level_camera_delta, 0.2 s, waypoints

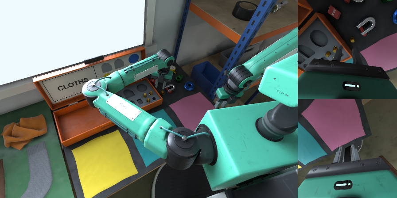R 405 674 478, 0 100 0, 98 0 19, 27. L 113 743 656, 0 100 0, 97 0 -26, 32. Base. Camera 842, 5 80 60, 100 -6 0

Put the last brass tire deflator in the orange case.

R500500500 L512505505500514500500
